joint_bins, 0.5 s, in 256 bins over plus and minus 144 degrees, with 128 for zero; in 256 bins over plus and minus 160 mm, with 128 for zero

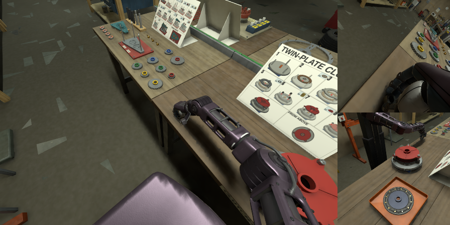R joints 60 -18 -92 59 68 -46 -10, 376 309 863, -1 0 -100, 5 100 0, 13, tips 13 26 104, 20 51 105, 5 52 105, -8 34 55, -18 33 50. Torso joints 719. Base. Head 50 55. Camera 97 55 1430, 37 44 -82, 77 -64 0

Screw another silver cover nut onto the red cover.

128 128 128 128 128 128 128 0 128 130 128 128 126 128 128 125 127 128 128 125 128 128 126 128 128 128 128 128 128
